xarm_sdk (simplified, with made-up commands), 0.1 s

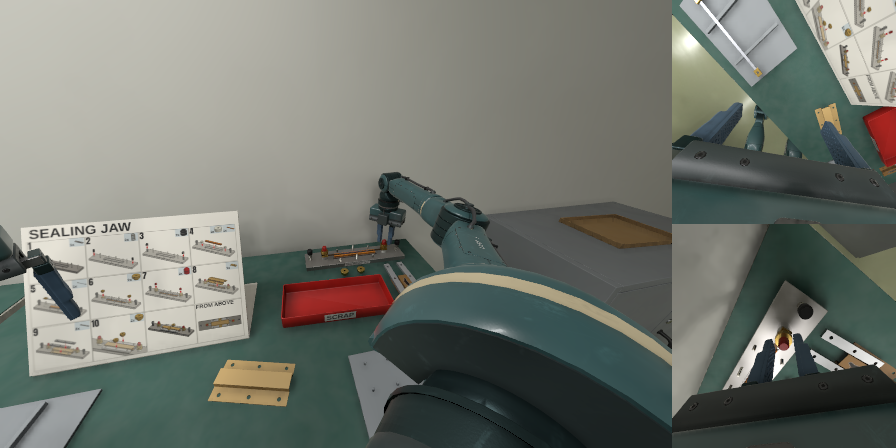R 376 -710 897, -1 0 -100, -100 -10 1, 26. L 479 43 1088, 0 0 -100, 0 -100 0, 110. Base. Head -51 28. Camera 86 -71 1316, 55 -69 -47, -78 -63 0
right.set_servo_cartesian([376.1, -709.7, 896.7, 179.5, -0.1, -84.4])
right.set_gripper_position(204)
left.set_servo_cartesian([478.6, 43.3, 1087.6, 180.0, 0.0, 0.0])
left.set_gripper_position(850)
base.move(0.0, 0.0, 0.0)
head.move(-51.3, 27.8)

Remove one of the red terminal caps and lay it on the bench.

right.set_servo_cartesian([376.3, -709.5, 896.5, 179.5, -0.1, -84.4])
right.set_gripper_position(58)
left.set_servo_cartesian([478.7, 43.4, 1087.6, 180.0, 0.0, 0.0])
base.move(-0.1, 0.1, 0.0)
